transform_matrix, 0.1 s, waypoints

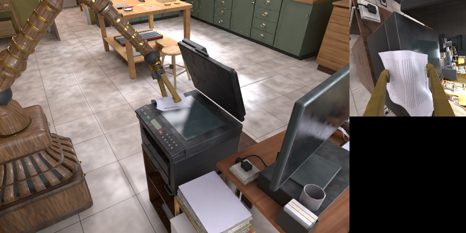R 866 -440 812, 1 -75 -66, -2 -66 75, 140. Camera 311 -1480 1585, 38 71 -59, 87 -49 -3
matrix: 1.000 -0.021 0.010 0.866 -0.006 -0.656 -0.755 -0.440 0.022 0.754 -0.656 0.812; gripper: 0.140

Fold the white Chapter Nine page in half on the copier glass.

matrix: 1.000 -0.022 0.006 0.867 -0.007 -0.566 -0.825 -0.437 0.021 0.824 -0.566 0.815; gripper: 0.139
